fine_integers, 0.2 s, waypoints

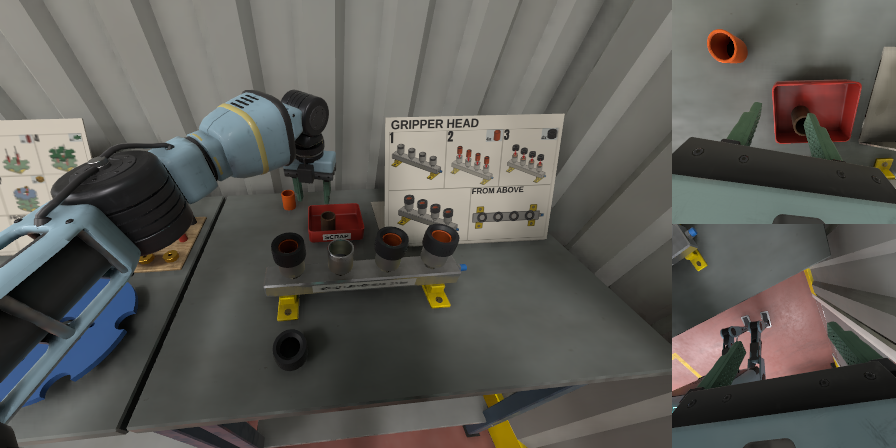R 331 -397 311, 0 0 -100, 0 -100 0, 110. L 697 126 91, 11 0 -99, -5 -100 0, 58. Base. Head 7 41. Camera 207 10 440, 74 9 -66, 12 -99 0
33053,-39681,31051,-31411,-13,-14,11000,69658,12642,9108,-31346,767,-1696,5798,0,0,0,1202,7223

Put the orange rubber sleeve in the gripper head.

33066,-39696,31016,-31414,-12,0,11000,71853,15950,9588,-31233,761,-3359,5798,-6,-11,4,1184,7239
